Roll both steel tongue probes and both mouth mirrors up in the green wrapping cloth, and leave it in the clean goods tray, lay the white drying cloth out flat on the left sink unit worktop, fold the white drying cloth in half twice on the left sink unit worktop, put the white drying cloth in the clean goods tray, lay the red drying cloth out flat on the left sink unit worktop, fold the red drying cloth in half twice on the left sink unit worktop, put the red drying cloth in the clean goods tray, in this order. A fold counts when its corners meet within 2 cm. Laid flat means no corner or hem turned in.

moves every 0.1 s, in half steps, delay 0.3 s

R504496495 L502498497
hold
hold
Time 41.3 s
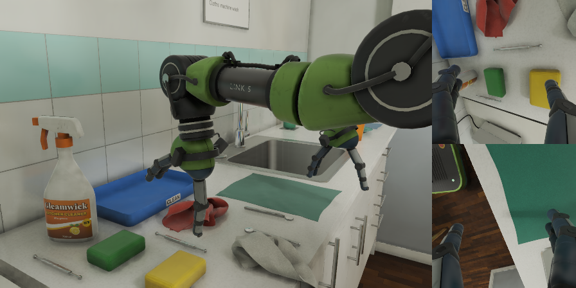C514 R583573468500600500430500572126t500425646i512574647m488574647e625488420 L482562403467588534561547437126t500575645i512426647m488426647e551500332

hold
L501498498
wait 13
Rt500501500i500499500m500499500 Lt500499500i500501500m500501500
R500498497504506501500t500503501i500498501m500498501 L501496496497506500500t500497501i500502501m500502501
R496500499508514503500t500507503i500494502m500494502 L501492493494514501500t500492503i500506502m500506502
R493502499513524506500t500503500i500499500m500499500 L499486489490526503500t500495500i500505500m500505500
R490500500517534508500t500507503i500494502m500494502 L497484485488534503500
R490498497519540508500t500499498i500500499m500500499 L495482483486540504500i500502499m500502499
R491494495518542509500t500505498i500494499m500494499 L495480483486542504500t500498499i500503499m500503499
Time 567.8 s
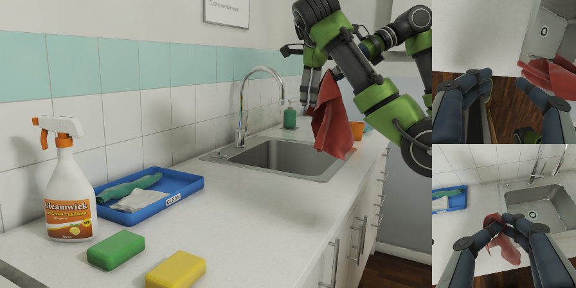C514 R588507506440562551562497578000t500492646i512505648m488504647e672546471 L561520471510594531537467587036t500527646i512474646m488474647e598531399

R498498470 L486504534492488458500
R500498472 L496510538492486458500
R501498470 L505514539491486460500
R501498470 L513516541491486460500
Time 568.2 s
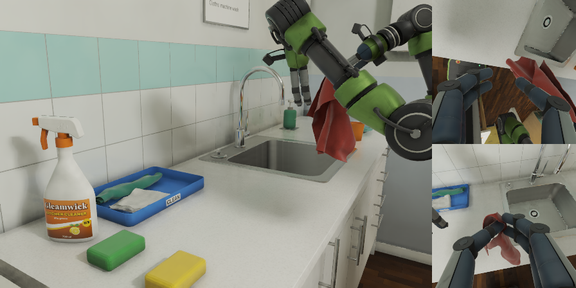C514 R588508502440562551562497578000t500492646i512505648m488504647e672547468 L558520476531591527522465591035t500527646i512475646m488474647e592525402

R501498470 L516518541491488457500
R501498470 L518518542491488457500
R501498470 L516518544491488457500
R499498469 L518520542492486458500
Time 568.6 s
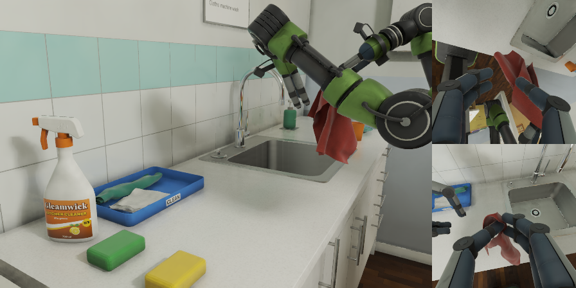C514 R587507497440562551562497578000t500492646i512505648m488504647e672547466 L559522483550583525507467594035t500527646i512475646m488474647e590521405

R500498472 L516518541491486460500
R500500474 L516516535492488465500
R501500480 L513512528494490472500
hold
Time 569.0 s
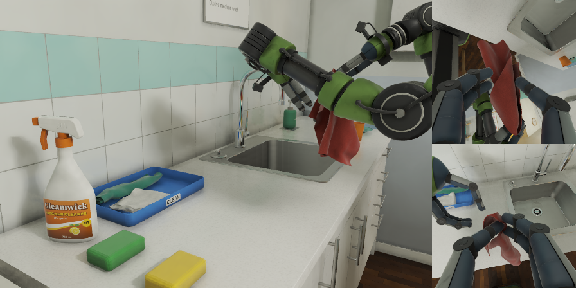C514 R587507492440562551562497578000t500492646i512505648m488504647e672547464 L562525490567570525493472596035t500527646i512475646m488474647e590518407

R502498491 L507502508
hold
L503500500
L501500498500500500500
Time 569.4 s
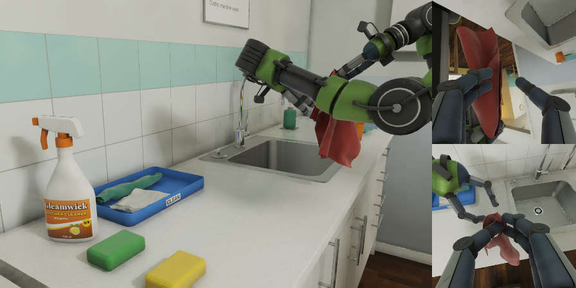C514 R587508490440562550562497578000t500492646i512505648m488504647e672548463 L564527494576560526484478596035t500527646i512475646m488474647e589517408

hold
hold
hold
L504498498
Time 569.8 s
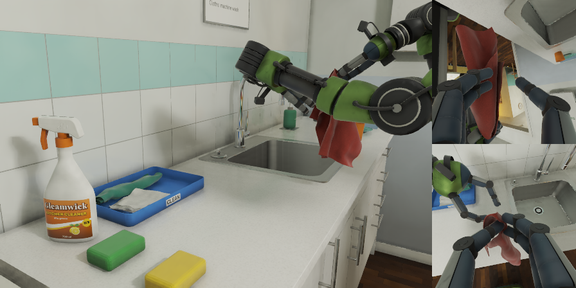C514 R587507489440562550562497578000t500492646i512505648m488504647e672548463 L564527495576560526484478596035t500527646i512475646m488474647e589517408

hold
hold
hold
hold
